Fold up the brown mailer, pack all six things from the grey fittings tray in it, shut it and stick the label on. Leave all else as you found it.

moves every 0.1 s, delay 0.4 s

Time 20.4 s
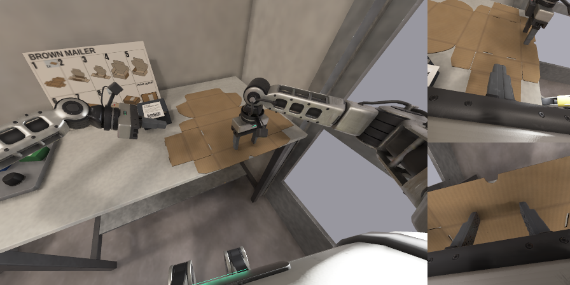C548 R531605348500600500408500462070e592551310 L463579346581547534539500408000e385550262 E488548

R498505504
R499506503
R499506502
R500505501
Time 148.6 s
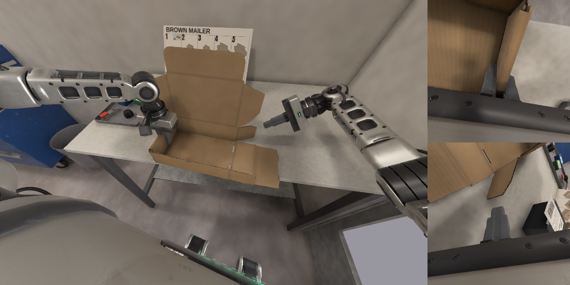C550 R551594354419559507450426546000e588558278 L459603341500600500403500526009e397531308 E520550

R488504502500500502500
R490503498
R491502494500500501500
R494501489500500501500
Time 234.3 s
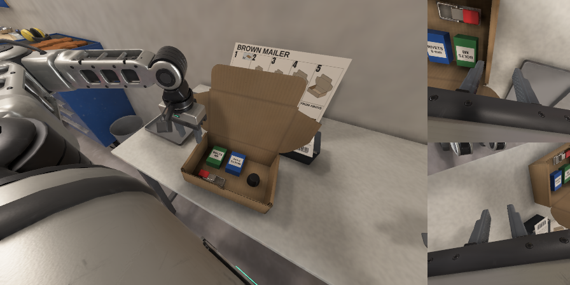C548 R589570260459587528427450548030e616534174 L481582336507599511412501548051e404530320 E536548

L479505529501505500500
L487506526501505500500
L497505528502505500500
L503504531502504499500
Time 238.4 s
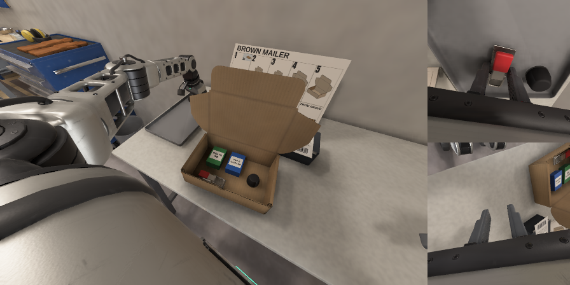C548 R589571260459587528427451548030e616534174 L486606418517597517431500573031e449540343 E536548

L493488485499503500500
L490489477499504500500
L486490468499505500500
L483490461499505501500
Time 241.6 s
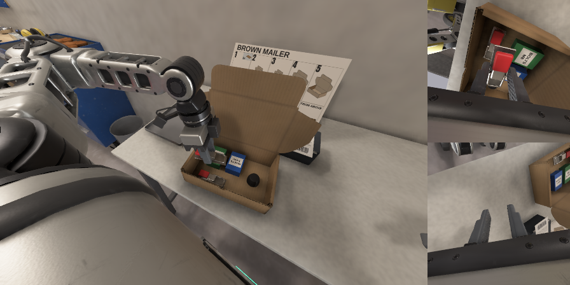C548 R589571260459587528427451548030e616533174 L504582313520598493528501596031e426529336 E536548

L516508490500503499500
L513512492
L510519494500501500500
L509525495500501500500
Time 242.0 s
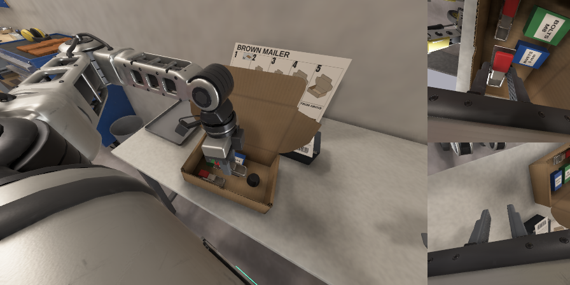C548 R589571260459587528427451548030e616533174 L516583305522597491537500593031e440530342 E536548

L507526496
L505524497e506510501
L502521499
L500518499
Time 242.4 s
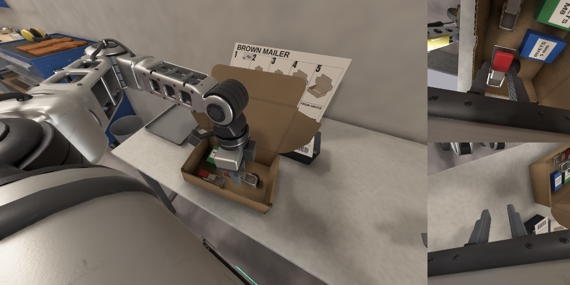C548 R589571260459587528427451548030e616533174 L521590302522597490539500592031e447535343 E536548

L499516500
L499515500
L500511500
L500507499
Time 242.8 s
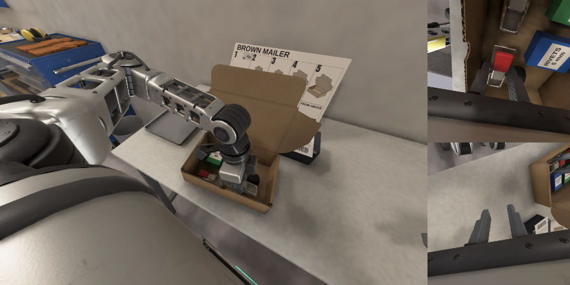C548 R589571260459587528427451548030e616533174 L523600301522597490540500592031e449539343 E536548

L500503500
hold
hold
hold
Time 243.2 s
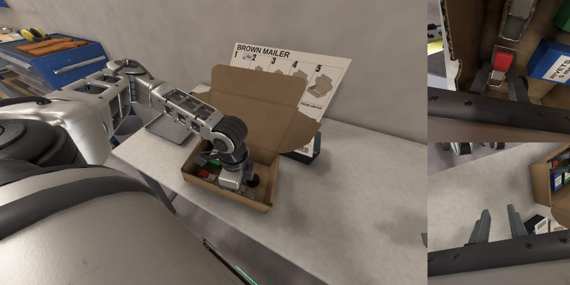C548 R589571260459587528427451548030e616533174 L523606301522597490540500592031e449542343 E536548

L500500500500500500514
L500500500500500500508
hold
hold
hold
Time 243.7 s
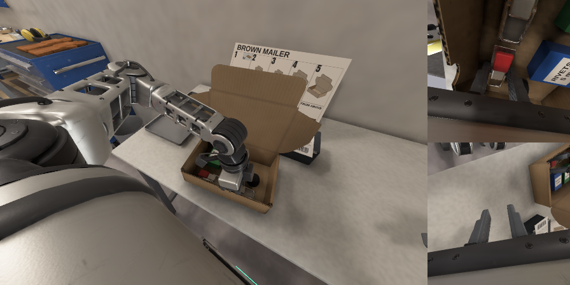C548 R589571260459587528427451548030e616533174 L522606301522597490540500592031e449542343 E536548

hold
L500493500
L500486500
L500480501
L499477502
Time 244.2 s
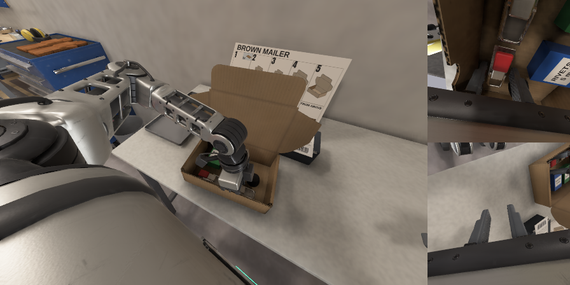C548 R589571260459587528427451548030e616533174 L523606301522597490540500592039e449542343 E536548

L499475502500499500500
L498475503
L496476504500497500500
L492478506500495501500
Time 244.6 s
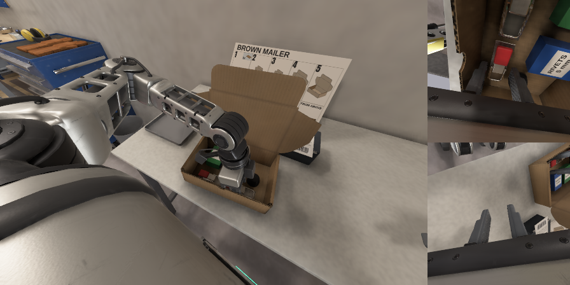C548 R589571260459587528427451548030e616533174 L522600301522597490540500592039e448538343 E536548

L485481511501491502500e481485498
L478484515501488502505
L476489517500487502500
L476494517500487503500
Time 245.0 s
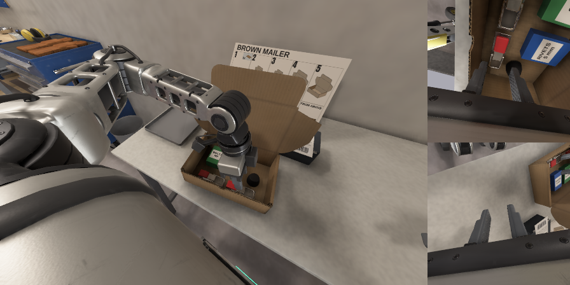C548 R589571260459587528427451548030e616533174 L521589302522597491537500593039e445533343 E536548

L475497517500486503500
L473497517501485502500
L472498519500485502500
L471499521500485502500
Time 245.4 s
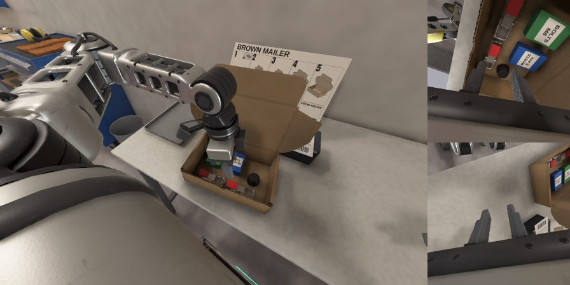C548 R589570260459587528427450548030e616533174 L512583309521598495520501598044e433529340 E536548

L470499522500484502500
L469498522500484502504
L468499523500485501500
L468500525500485501500
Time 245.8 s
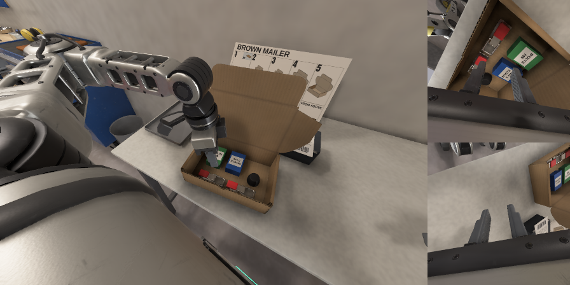C548 R589570260459587528427450548030e616533174 L501582317518598500498501600044e419529333 E536548

L468500526500485501500
L468501528500485501500
L468503531500485500500
L467504533501485500500
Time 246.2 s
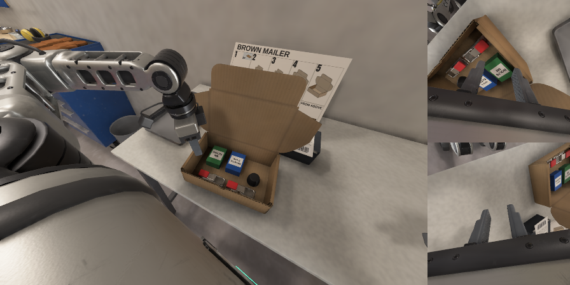C548 R589570260459587528427450548030e616533174 L487582326516599503475501597048e405529321 E536548

L468505534501485499500
L470505534501486499504
L473505535501486499500
L477504535502486499500
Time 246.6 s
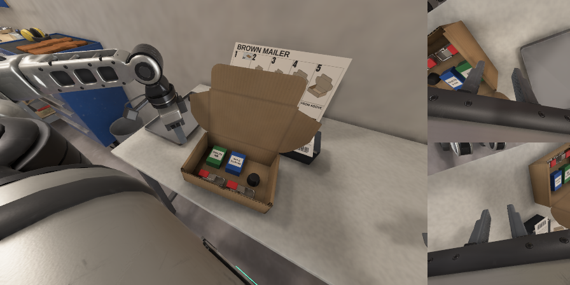C548 R589570260459587528427450548030e616533174 L474582339515599507455501589048e397529311 E536548

L484504533502487499500
L491503533502487499500
L497503536502487499500
L501502539502488499503
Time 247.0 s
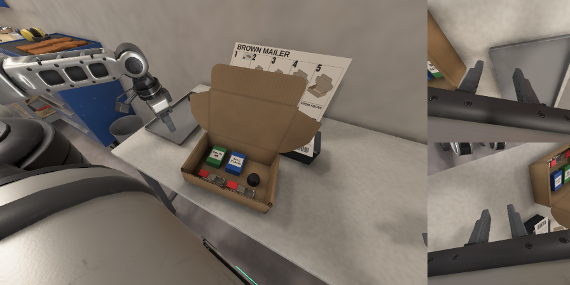C548 R589570260459587528427451548030e616533174 L461584354515598511437501577052e394529307 E536548

L504502542502488499500
L507503545503487499496
L509504546503487499500e523498527
Re499501500 L510505547503488499500
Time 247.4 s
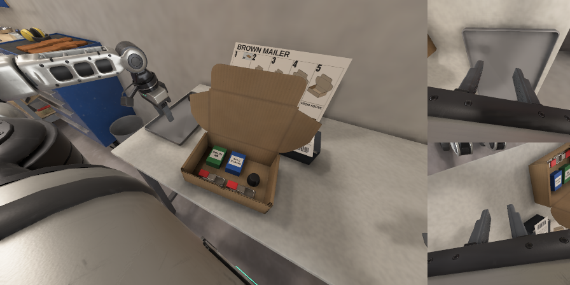C548 R589570260459587528427451548030e616533174 L458586369514598516423500564052e398529313 E536548

Re501504500 L511505546504488499500e528499526
L512505545503488499500
L513503544504489499500
L513506541503490499500
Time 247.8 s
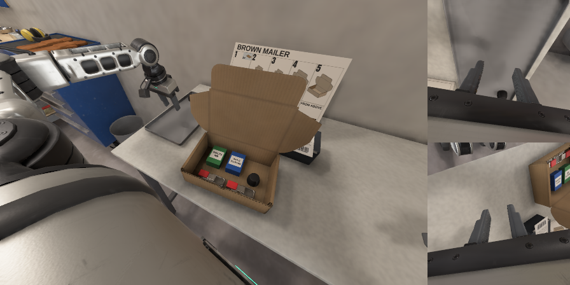C548 R589571260459587528427451548030e616534174 L461588388512597521413500549050e408531324 E536548

L512507538503491499500
L511507535503492499500
L509507529503494499500
L507509524502494500500
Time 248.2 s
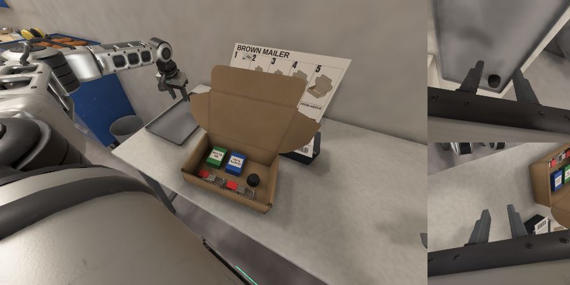C548 R589571260459587528427451548030e616534174 L466590407509596527406500533050e422531334 E536548

L506512520502495500500
L506516517502496500500
L504516513502497500500
L502515509
